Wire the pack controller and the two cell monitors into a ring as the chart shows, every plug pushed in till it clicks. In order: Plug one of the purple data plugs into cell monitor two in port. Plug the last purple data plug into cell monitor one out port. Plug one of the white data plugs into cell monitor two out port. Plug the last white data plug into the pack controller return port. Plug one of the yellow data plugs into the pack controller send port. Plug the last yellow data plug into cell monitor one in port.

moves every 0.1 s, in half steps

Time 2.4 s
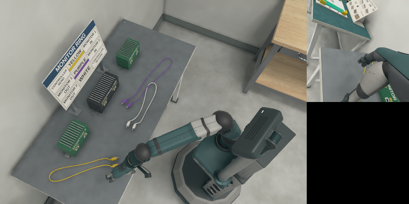C563 R477814308500600499406500465096t515488623i521606624m504606625e585753354

hold
Rm500498500
Ri498500500m500481499
Ri496500500m500456485
Ri495500500m501444462
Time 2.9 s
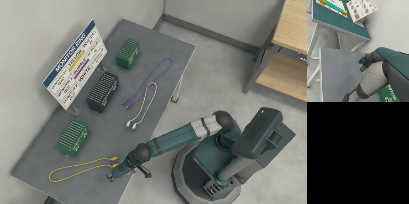C563 R477814308500600499406500465093t515488623i519606624m504586623e585753354

Rm502457456
Ri498500500m502480467
Rm501495486
Rm501498493
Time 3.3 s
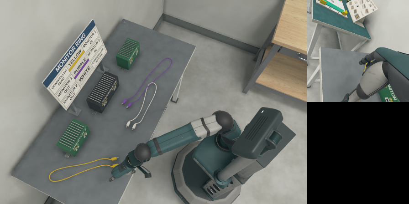C563 R477814308500600499406500465072t515488623i516605624m506544579e585753354

Rm500500495
R500496500
R500490500e500490500
R500480500e500478500
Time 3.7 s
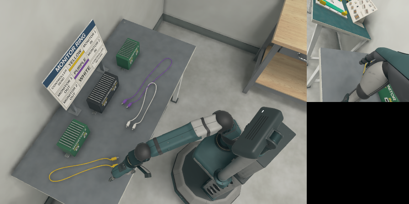C563 R477812308500600499406500465072t515488623i516605624m506544574e585752354

R501470502e500468500
R501462502e500462500
R500454500e500458500
R500446500e500458500
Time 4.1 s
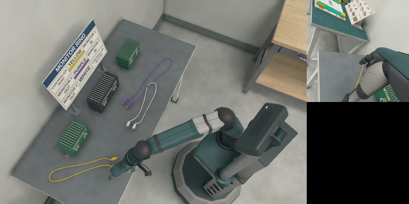C563 R477803308500600499406500465072t515488623i516605624m506544574e585744354

R500452500e500460500
R500458500e500460500
R500460500e500460500
R500462500e500460500
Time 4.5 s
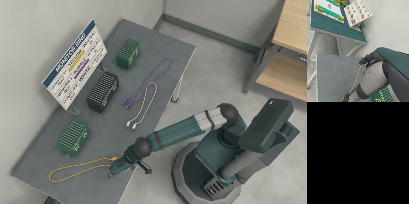C563 R477793308500600499406500465072t515488623i516605624m506544574e585735354

R500460500e500460500
R500460500e500458500
R500458500e500458500
R501458502e500458500
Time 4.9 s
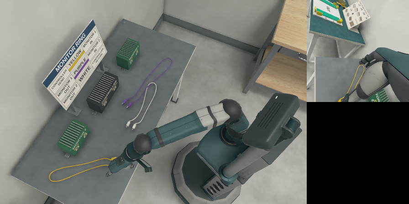C563 R477784308500600499406500465072t515488623i516605624m506544574e585726354

R501456502e500458500
R500458500e500458500
R500460500e500458500
R500460500e500458500
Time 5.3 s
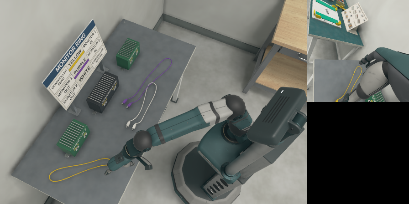C563 R477776308500600499406500465072t515488623i516605624m506544574e585717354

R500456500e500458500
R500458500e500458500
R500460500e500458500
R500458500e500458500
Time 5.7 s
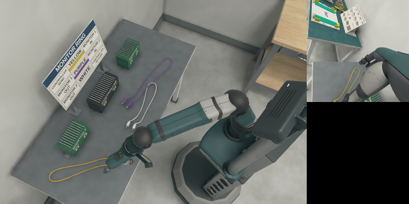C563 R477766308500600499406500465072t515488623i516605624m506544574e585708354

R501456502e500458500
R501458502e500458500
R500464500e500458500
R500472500e499460498
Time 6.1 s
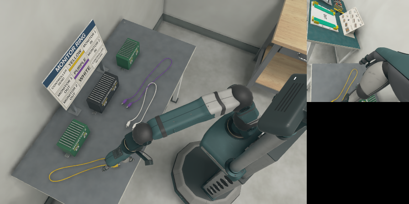C563 R477757308500600499406500465072t515488623i516605624m506544574e585698354

R500482500e500472500
R501492502
hold
hold
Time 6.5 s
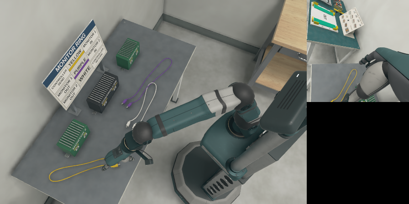C563 R477756308500600499406500465072t515488623i516605624m506544574e585695354

hold
R502498499
R500498500t500503501i499497501
R496502520500504500500t500512501i499489501
R492506546497510500500t500511501i500489501
R487510571497516500500t500513500i500487500
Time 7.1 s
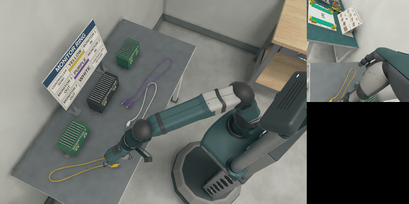C563 R476757311500600499406500467061t515495625i515598626m506544574e585694356

R484512590497520500500t500511500i500488500
R482514602497524500500t500513500i500487500
R481516608497526500500t500514500i500487500
R481516611497526500500t500512500i500488500
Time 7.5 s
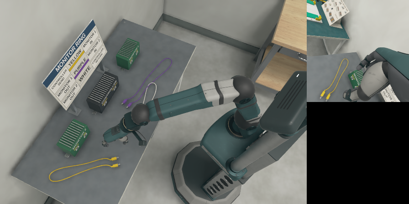C563 R473759330500600496402499483039t515509624i515583625m506544574e586693361

R482516612497524500500t500510500i500488500
R485516612497524500500t500509500i500495500
R491518613496526501500t500508500i500495500
R499518613497526503500t500503499i500494499
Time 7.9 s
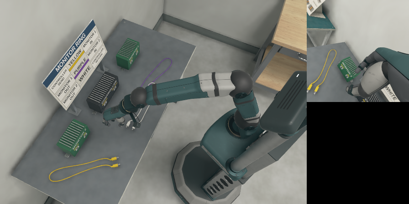C563 R469764356499600493400499504020t515523624i515571625m506543574e585693367

R508516614498524501500t500501500i500498500
R512514613498524501500t501507499i501493499m500500499
R515516613496526501500t500500501i500500501m500500501
R518516614496526501500t500506499i500494499m500500499
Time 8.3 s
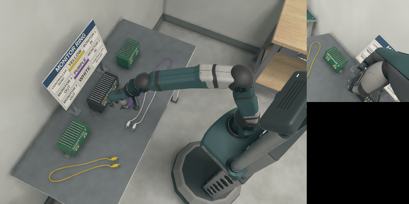C563 R471767380496599491403499524012t516527624i516566625m506543574e586693372

R522516612498526501500t499498500i499503500m500500501
R524514611498526501500
R528516610498526501500
R535518609498526501500
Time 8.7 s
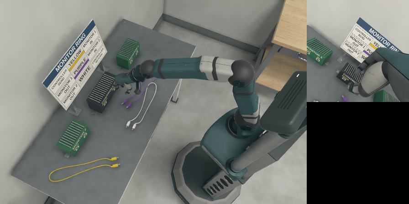C563 R475770400494599489408499540014t515526624i515567625m506543574e588693378

R541516607497526503500
R548516603497526503500
R551516601498526501500
R556516600498526501500
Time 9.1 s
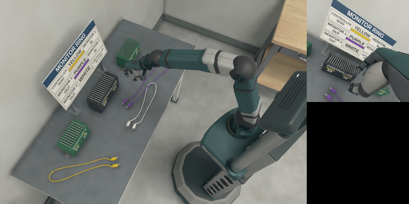C563 R484774422490599488418499557015t515526624i515568625m506543575e591692382

R557514598498526501500
R562514597498526501500
R563516596498526501500
R568516589498526504500
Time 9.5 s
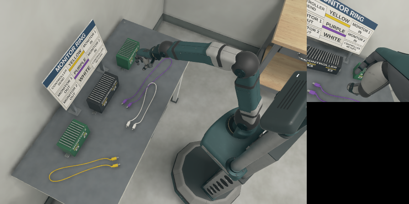C563 R497778445486598488433499574015t515526624i515568625m506543575e594692387

R574516587498526504500
R580516582498526501500
R583516579498526501500
R586516577498528504500
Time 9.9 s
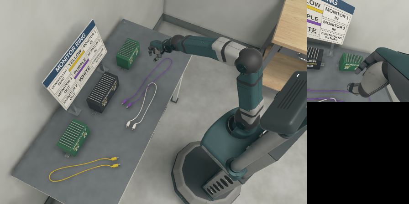C563 R513782462481598490449499586015t515526624i515568625m506543575e598692390

R588514572498528504500
R591516570498526501500
R592516569498526501500
R596516563500528503500
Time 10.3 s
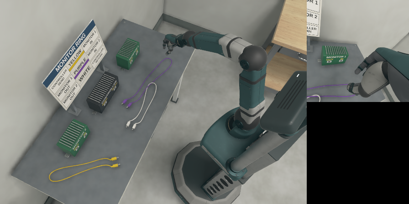C563 R529785475477597492465499594015t515526624i515568625m506543575e602691393

R600516556500528503500
R602516549500528503500
R604514545500528503500
R606514541500528503500
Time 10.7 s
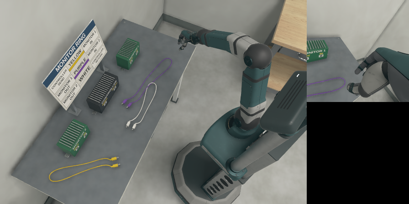C563 R549788487473596496486500599015t515526624i515568625m506543575e607691395

R608514537500528503500
R609514533500528503500
R611516529500528503500
R613516525500528503500
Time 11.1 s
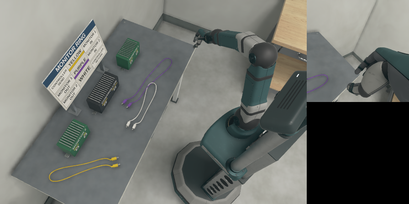C563 R574792495469595503510500600015t515526624i515568625m506543575e612691397

R612514518500528503500
R614514511501528504500
R613514504501528504500
R615514499500530503500
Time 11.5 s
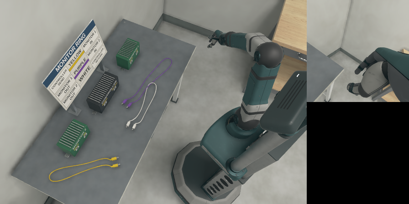C563 R598795498467594510531501595015t515526624i515568625m506543575e617690397

R615514497500530503500
R616514491501530504500
R616516485501530504500
R614514479503530503500
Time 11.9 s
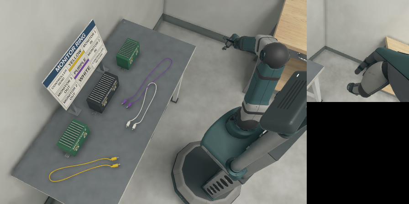C563 R618797497467593517549502587015t515526624i515568625m506543575e623690396

R611514474501530502500
R609512468501530502500
R608514461500530503500
R604512459503530503500
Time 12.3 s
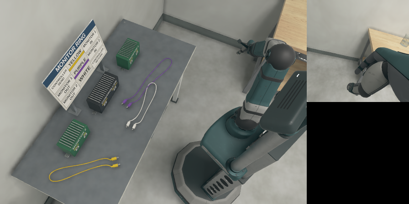C563 R644801490469591526569503572015t515526624i515568625m506543575e628690394

R600512460503530503500
R586510466501524502500
R569510470501520502500
R543506482500512500500
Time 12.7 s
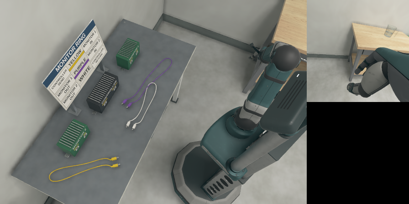C563 R662803483472590533581504558015t515526624i515568625m506543575e632690393

R519502492
hold
hold
hold
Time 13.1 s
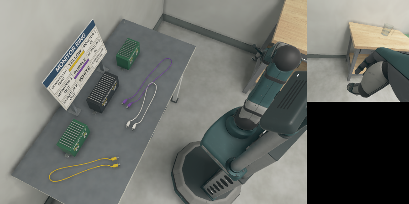C563 R664803482473590533582504556015t515526624i515568625m506543575e632690393

hold
B500500501
B501500504
B502500509
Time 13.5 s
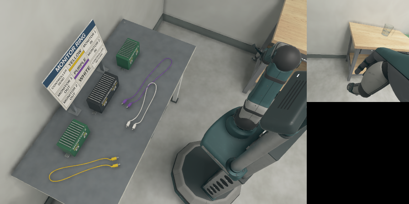C563 R664803483473590533582504557015t515526624i515568625m506543575e632690393

B503500515
B504500521
R498500501 B505500526
B506500531
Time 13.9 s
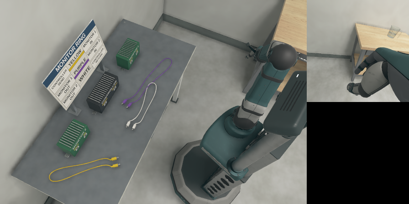C563 R655803486471590532579504562015t515526624i515568625m506543575e629690395

B507500536
B508500541
B509500546
B509501551
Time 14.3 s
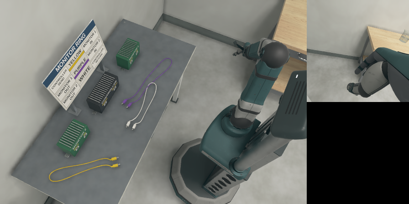C563 R634803491467590527569504572015t515526624i515568625m506543575e622690397

B510501555
B511501558
B512501562
R498500501 B513501566
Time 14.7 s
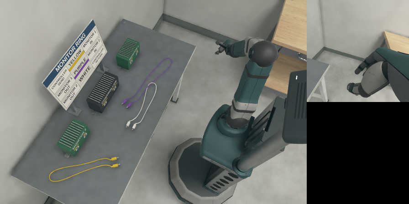C563 R605803492462590520555504584015t515526624i515568625m506543575e611690398

B514501569
B514501572
R498500499 B515501575
B515501577
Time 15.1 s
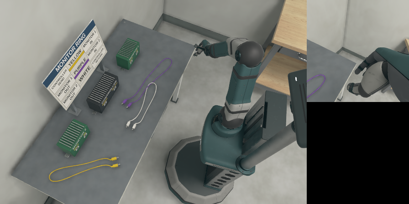C563 R575803488459590513537504593015t515526624i515568625m506543575e598690397

B515501580
R500500500500500500500 B516501581
B516501583
B516501585
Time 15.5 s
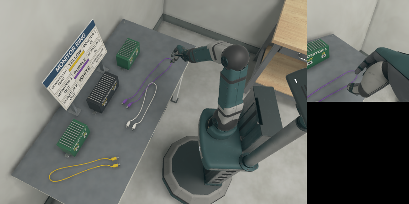C563 R535804473457590501510504599015t515526624i515568625m506543575e584690392

B517502586
B517502585
B516502584
B516502583
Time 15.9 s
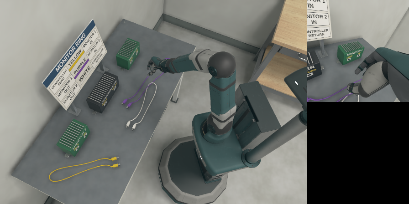C563 R503803449458590489484504599015t515526624i515568625m506543575e571690384

R501498498 B516502583
B516502582
B516502581
R500500500 B516502580
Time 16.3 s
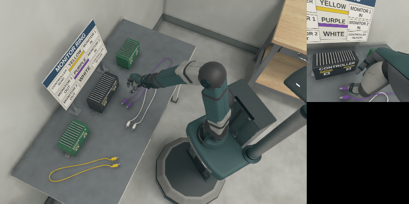C563 R478803418462590479459504591015t515526624i515568625m506543575e561690372

B515502577
B514501574
B514501572
B513501571
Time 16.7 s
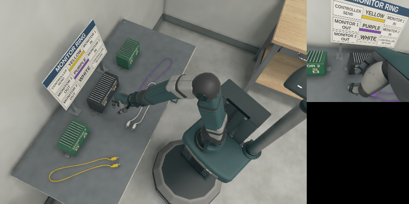C563 R464803386468590471440504580015t515526624i515568625m506543575e555690360

B512501567
B512501563
B511501559
R500500500 B511501555
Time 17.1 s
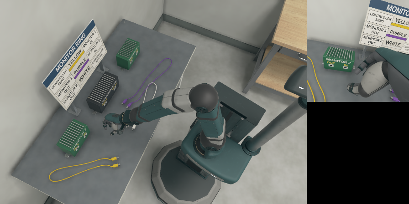C563 R457803358474590466426504567015t515526624i515568625m506543575e552690349

B510501551
B509501546
B507501542
B507501537
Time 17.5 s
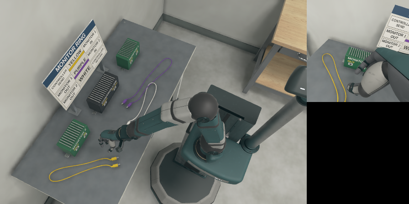C563 R456803337479590463417504556015t515526624i515568625m506543575e551690341

B506501532
R500500500 B505501526
B504501522
B503501517
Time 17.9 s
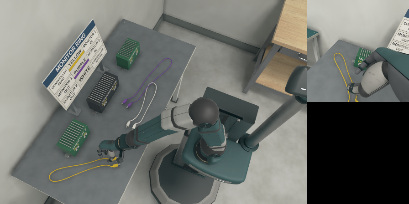C563 R457803325482590461413504550015t515526624i515568625m506543575e551690336

R498500501 B502501511
hold
B497501502
B490501501
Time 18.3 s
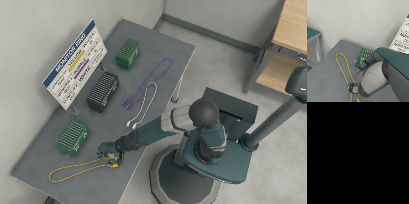C563 R457803324482590461413504549015t515526624i515568625m506543575e551690335

B482501502
B475501504
B467500507
B460500509
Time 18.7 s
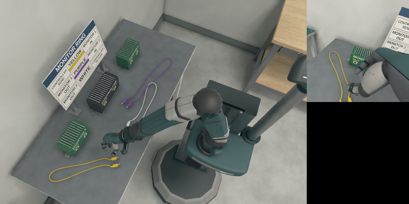C563 R461804337482590461413504550015t515526624i515568625m506543575e555690345

B453500508
B447500507
B442499507
B438499506
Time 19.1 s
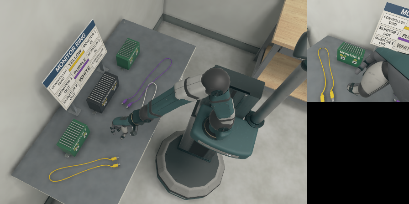C563 R471803358482590461413504549015t515526624i515568625m506543575e564690366

B434499505
B432499504
B430498503
B430498502
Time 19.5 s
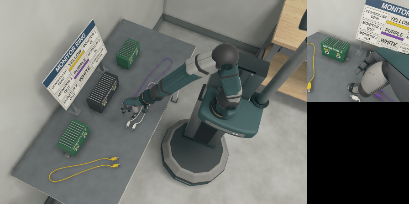C563 R483803386482590461413504549015t515526624i515568625m506543575e575690393

B430499500
B432499499
R500500500 B435499500
B438499499
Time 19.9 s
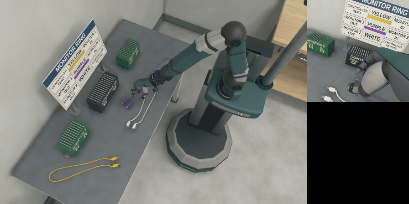C563 R492803410482590461413504549015t515526624i515568625m506543575e586690421

B442499498
B448499498
B453499497
B459499497
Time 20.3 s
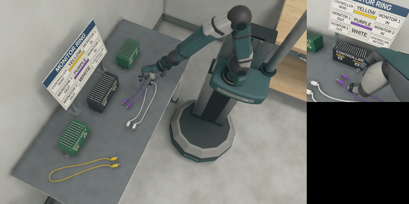C563 R502803434482590461413504549015t515526624i515568625m506543575e595690442

B467499497
B475499498
B483499498
B491499498
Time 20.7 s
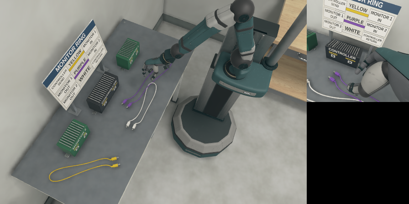C563 R506803443482590461413504549015t515526624i515568625m506543575e600690453

hold
hold
hold
hold
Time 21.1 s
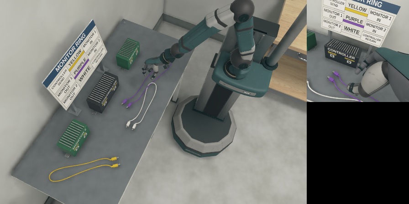C563 R506803444482590461413504549015t515526624i515568625m506543575e600690454

hold
B500500500 E494500
E475501
E446503
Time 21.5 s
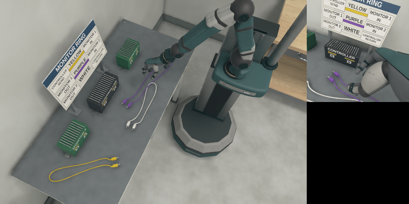C563 R506803444482590461413504549015t515526624i515568625m506543575e600690454

E414504
E385506
E364506
E350507
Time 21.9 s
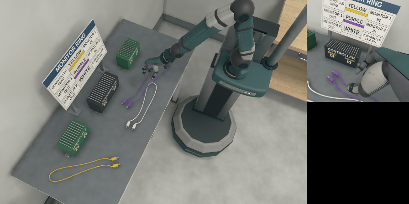C563 R506803444482590461413504549015t515526624i515568625m506543575e600690454

E346507
E352507
E367507
E390505
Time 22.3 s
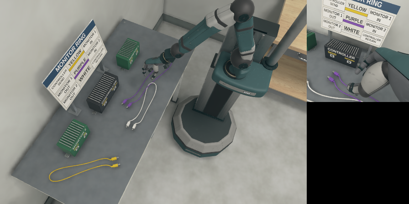C563 R506803444482590461413504549015t515526624i515568625m506543575e600690454

E421504
E455502
hold
hold
